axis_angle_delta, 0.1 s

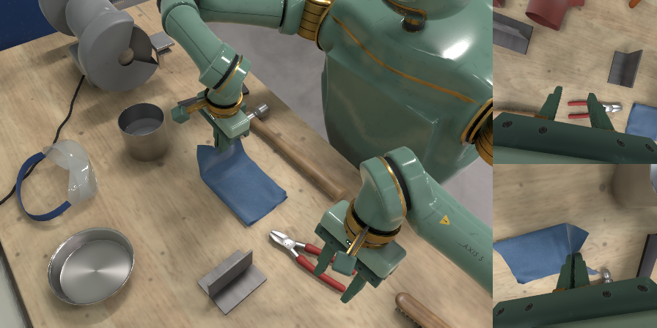R 447 -152 75, 0 -12 -99, -1 -99 12, 3. L 504 219 131, 26 -1 -96, 4 -100 2, 45. Camera 779 351 747, -39 -50 -78, -78 62 0

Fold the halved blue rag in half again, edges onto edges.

right position: 0.0 4.4 1.3; rotation: -1.00 0.02 -0.03 8.7; gripper: 0.6
left position: 0.0 0.0 0.0; rotation: -0.99 0.14 0.00 0.1
